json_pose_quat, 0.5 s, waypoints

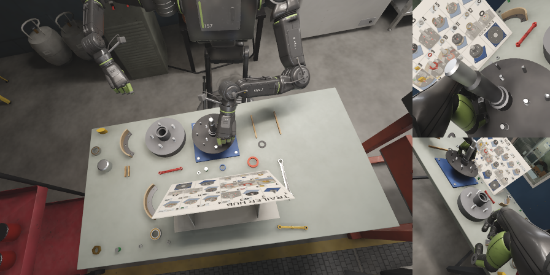R 320 -404 1013, 1 -1 -100, 77 64 0, 15, tips 17 26 106, 17 68 108, 6 44 74, -10 40 66, -21 39 60. L 499 20 921, 1 -3 -100, -100 7 -1, 4, tips 18 -33 105, 18 -60 106, 6 -43 73, -10 -40 65, -21 -39 58. Base. Camera 857 77 1761, -39 -14 -91, -9 99 -11
{"right": {"position": [0.320, -0.404, 1.013], "rotation": [0.008, 0.426, 0.905, -0.001], "gripper": 0.015, "thumb": [0.017, 0.026, 0.106], "index": [0.017, 0.068, 0.108], "middle": [0.006, 0.044, 0.074], "ring": [-0.010, 0.040, 0.066], "little": [-0.021, 0.039, 0.060]}, "left": {"position": [0.499, 0.020, 0.921], "rotation": [0.006, 0.681, -0.732, 0.012], "gripper": 0.004, "thumb": [0.018, -0.033, 0.105], "index": [0.018, -0.060, 0.106], "middle": [0.006, -0.043, 0.073], "ring": [-0.010, -0.040, 0.065], "little": [-0.021, -0.039, 0.058]}, "base": [0.000, 0.000, 0.000]}

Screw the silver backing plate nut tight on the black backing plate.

{"right": {"position": [0.321, -0.402, 1.014], "rotation": [0.008, 0.426, 0.905, -0.002], "gripper": 0.014, "index": [0.017, 0.067, 0.108], "middle": [0.006, 0.043, 0.074], "little": [-0.022, 0.039, 0.059]}, "left": {"position": [0.501, 0.016, 0.920], "rotation": [0.010, 0.324, -0.946, -0.001], "gripper": 0.000, "thumb": [0.018, -0.038, 0.104], "index": [0.019, -0.054, 0.105], "middle": [0.006, -0.043, 0.070], "ring": [-0.010, -0.040, 0.062], "little": [-0.021, -0.039, 0.056]}}
